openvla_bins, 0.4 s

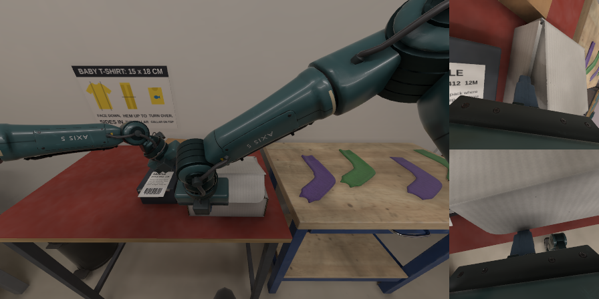R -46 156 406, 1 65 76, 100 0 -1, 0. L -122 80 514, 55 59 60, 83 -45 -32, 0. Base. Head 0 32. Camera 429, 0 -85 -52

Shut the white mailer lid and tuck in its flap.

128 116 131 128 128 128 4 128 128 128 128 128 128 0 128 128 128 128 128
